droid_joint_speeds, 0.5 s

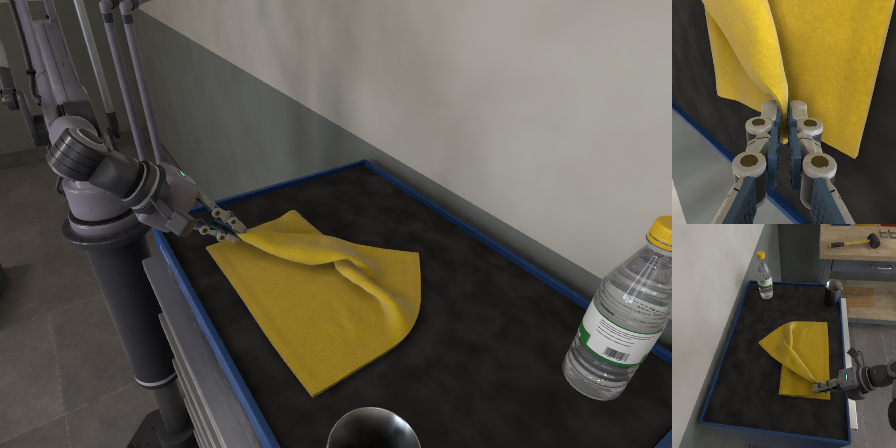R joints 48 -3 130 45 93 -3, 320 -106 37, 49 51 -71, -49 -51 -71, 4. Camera 584 -611 424, -16 81 -56, 98 20 2

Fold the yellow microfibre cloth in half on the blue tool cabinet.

[0.04, 0.02, 0.03, 0.00, 0.03, -0.03, 1.00]
